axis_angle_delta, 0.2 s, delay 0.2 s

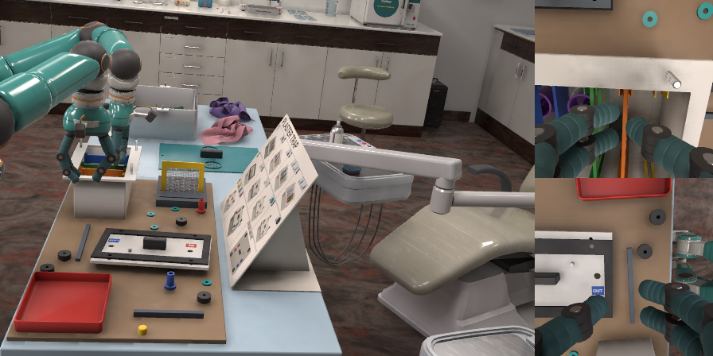R 398 -173 206, -2 1 -100, -100 0 2, 24, tips 0 -21 145, 12 20 147, -12 20 146. L 436 83 148, -6 5 -100, -2 -100 -5, 5, tips 0 10 145, 12 -12 146, -12 -11 147. Base. Camera 571 -1431 720, 14 92 -37, 99 -11 10

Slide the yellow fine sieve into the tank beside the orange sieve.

right position: 0.0 -1.6 0.1; rotation: -0.99 -0.16 0.00 0.4; gripper: 2.4; thumb: 0.0 0.0 0.0
left position: 8.9 4.1 0.6; rotation: -0.64 -0.66 0.39 2.5; gripper: 1.7; thumb: 0.0 0.8 0.1; index: 0.0 -0.5 0.0; middle: 0.0 -0.6 0.0
base: 0.0 0.0 0.0
